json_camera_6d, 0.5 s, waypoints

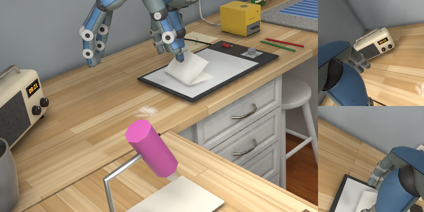R 38 -178 1375, 11 87 49, -52 -37 77, 70, tips 26 26 198, 37 122 200, 7 122 199, -22 121 193. L -56 -134 1011, 11 87 48, 99 -6 -13, 154, tips 27 17 196, 37 -167 198, 7 -168 200, -22 -169 194. Camera 1368, -11 -87 -47
{"right": {"position": [0.038, -0.178, 1.375], "rotation": [-0.848, 0.337, -0.409, -0.519, -0.370, 0.771], "gripper": 0.070, "thumb": [0.026, 0.026, 0.198], "index": [0.037, 0.122, 0.200], "middle": [0.007, 0.122, 0.199], "ring": [-0.022, 0.121, 0.193]}, "left": {"position": [-0.056, -0.134, 1.011], "rotation": [0.082, -0.485, 0.871, 0.990, -0.061, -0.128], "gripper": 0.154, "thumb": [0.027, 0.017, 0.196], "index": [0.037, -0.167, 0.198], "middle": [0.007, -0.168, 0.200], "ring": [-0.022, -0.169, 0.194]}}

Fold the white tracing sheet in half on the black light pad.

{"right": {"position": [0.034, -0.168, 1.400], "rotation": [-0.866, 0.325, -0.380, -0.489, -0.385, 0.783], "gripper": 0.030, "thumb": [0.027, 0.046, 0.198], "index": [0.037, 0.097, 0.200], "middle": [0.007, 0.098, 0.199], "ring": [-0.022, 0.097, 0.194]}, "left": {"position": [-0.056, -0.134, 1.011], "rotation": [0.082, -0.484, 0.871, 0.990, -0.060, -0.127], "gripper": 0.154, "thumb": [0.026, 0.017, 0.196], "index": [0.037, -0.167, 0.198], "middle": [0.007, -0.168, 0.200], "ring": [-0.022, -0.169, 0.194]}}
